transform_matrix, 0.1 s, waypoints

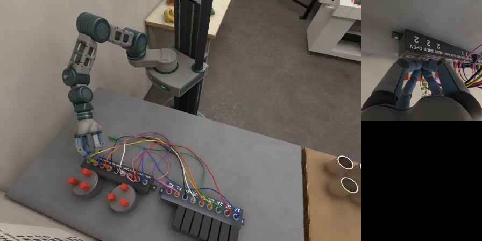R 695 192 85, 46 66 -59, -33 75 58, 8, tips 0 -12 158, 13 0 158, 0 14 158, -15 0 158. Base. Camera 672 662 806, -42 -36 -83, -67 74 2
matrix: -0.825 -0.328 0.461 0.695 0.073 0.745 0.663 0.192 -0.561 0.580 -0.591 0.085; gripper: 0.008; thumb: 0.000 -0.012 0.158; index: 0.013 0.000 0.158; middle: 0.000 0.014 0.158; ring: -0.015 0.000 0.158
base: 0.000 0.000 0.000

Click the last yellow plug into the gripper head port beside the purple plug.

matrix: -0.822 -0.331 0.463 0.695 0.074 0.744 0.664 0.192 -0.565 0.580 -0.587 0.083; gripper: 0.000; thumb: 0.000 -0.012 0.157; index: 0.013 0.000 0.157; middle: 0.000 -0.011 0.143; ring: 0.011 0.000 0.142
base: -0.001 0.000 0.000
